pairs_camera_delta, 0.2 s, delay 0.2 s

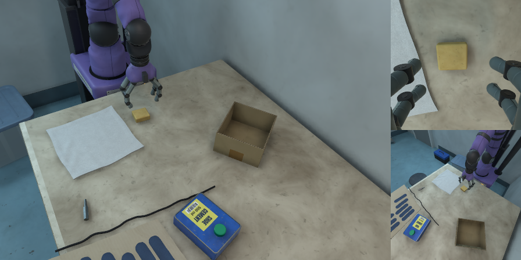R -188 -112 1094, -8 70 71, 89 -28 37, 79, tips 18 -48 147, 18 48 147, -18 48 147, -18 -48 147. Camera 801, 8 -70 -71

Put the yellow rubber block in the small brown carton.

position x=-2 y=+17 z=+17 thumb thumb_x=+0 thumb_y=+0 thumb_z=+0 index index_x=+0 index_y=+0 index_z=+0 middle middle_x=+0 middle_y=+0 middle_z=+0 ring ring_x=+0 ring_y=+0 ring_z=+0
